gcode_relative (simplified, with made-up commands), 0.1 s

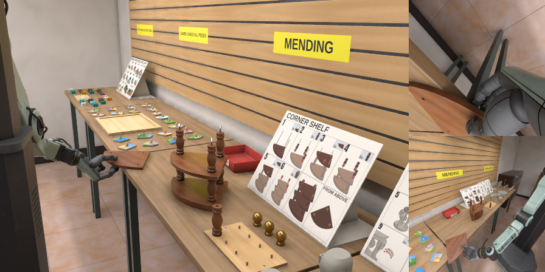R 717 -244 5, 55 -83 8, 7 -5 -100, 11, tips 20 40 148, 33 69 150, 7 70 149, -14 52 68. Base. Camera -853 -311 576, 94 -18 -29, -19 -98 0

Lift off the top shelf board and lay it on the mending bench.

G91 G1 X0.0 Y0.0 Z0.0 A0.0 B0.0 C0.0 S23.9
M100 (thumb) 0.0 -3.0 0.6
M100 (index) -0.8 5.7 0.7
M100 (middle) 1.0 6.4 0.8
M100 (ring) 0.0 -2.0 4.0
